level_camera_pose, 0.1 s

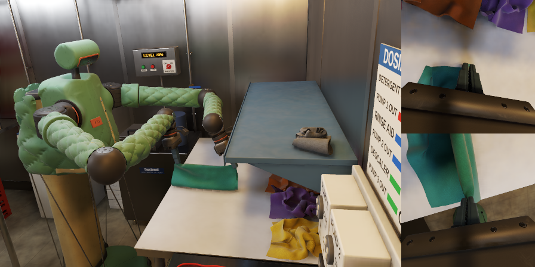R -154 629 1375, 17 98 -13, -28 -8 -96, 2. L 102 630 1294, 40 90 -20, -30 -8 -95, 3. Base. Camera 1646, -3 34 94, 100 8 0
R461657594517598487472492404002 L525658573540590480470492405003 B500500500

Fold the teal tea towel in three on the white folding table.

R462660598515597482470487406000 L526660577537590475467488406006
